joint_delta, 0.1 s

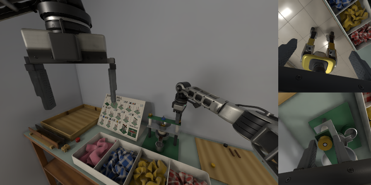R joints 82 51 -68 64 -102 102 156, 533 -407 1052, 0 0 -100, -58 82 0, 35. L joints 123 15 -73 85 -57 116 -98, 341 31 1315, 0 0 -100, 0 -100 0, 110. Torso joints 470. Base. Camera 129 -28 1388, 91 -28 -30, -29 -96 0

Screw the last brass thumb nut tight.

R506501491499506498245500 B500500500
